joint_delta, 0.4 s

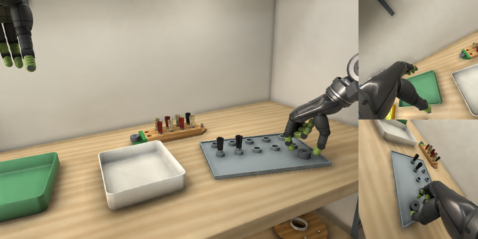R joints -35 16 32 136 42 -73 -18, 232 -349 31, 0 0 -100, 99 15 0, 25, tips 15 19 124, 15 75 126, 6 43 74, -10 40 66, -21 40 59. L joints 95 33 -85 88 68 -71 46, 579 109 288, 0 0 -100, -98 21 0, 96, tips 15 12 123, 21 -106 124, 4 -106 125, -13 -107 122, -28 -104 102. Torso joints 382. Camera 62 254 322, 66 -67 -33, -73 -68 -7

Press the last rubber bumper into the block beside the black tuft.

R501494489489490512493501t500500500i500500500m500500500r500500500l500500500
